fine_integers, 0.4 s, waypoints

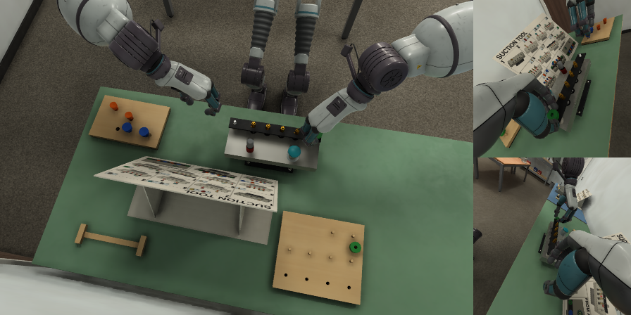R 610 -183 957, 0 0 -100, 17 99 0, 40, tips 22 28 153, 34 89 154, 9 88 155. L 624 156 924, 0 1 -100, -74 68 1, 20, tips 21 -37 153, 33 -77 154, 8 -78 155. Base. Camera 1052 36 1772, -35 -10 -93, -19 98 -3
60997,-18333,95672,-2640,-31288,-17,4008,2152,2789,15288,3393,8858,15432,919,8817,15450,62373,15612,92389,-12625,28718,126,2005,2100,-3669,15280,3349,-7668,15420,841,-7761,15467,0,0,0

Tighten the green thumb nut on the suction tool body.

61045,-18348,95607,-2636,-31281,-14,4000,2163,2785,15284,3312,8888,15436,921,8809,15454,62359,15585,92277,-6552,30774,38,522,2124,-4999,14911,3281,-7295,15303,907,-7202,15236,4,-11,2
